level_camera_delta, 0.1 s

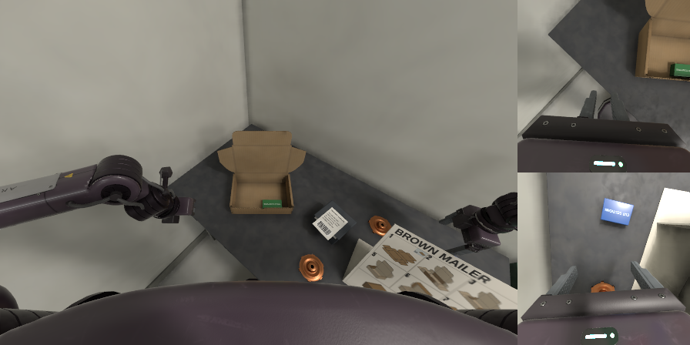R 636 594 179, 0 100 0, -41 0 -91, 100. L -241 531 248, 0 94 34, 100 0 -1, 26. Base. Head 0 53. Camera 713, 0 80 60, 100 0 0

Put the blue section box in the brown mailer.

R540510453500519500500 L500500500 B500500500
